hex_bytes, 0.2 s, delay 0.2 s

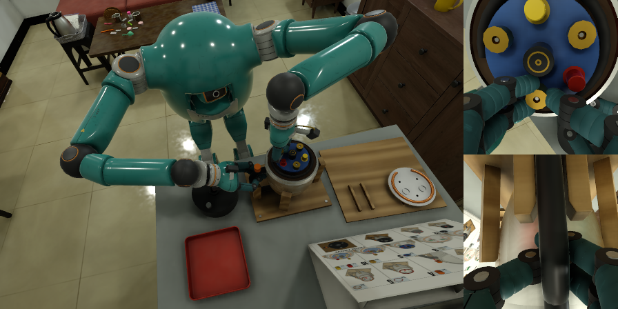R 16 654 321, 83 54 15, -18 0 98, 0, tips 0 7 140, 12 3 143, -12 1 143. L 73 568 360, 3 100 6, -39 7 -92, 4, tips 0 11 143, 12 -9 145, -12 -11 146. Base. Camera 784, -9 84 53, 99 11 0

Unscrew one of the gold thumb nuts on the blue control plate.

800800800800800800FFF800800800800800800800800800800800800800800800FFF80080C80780080080080080D7F1800800800
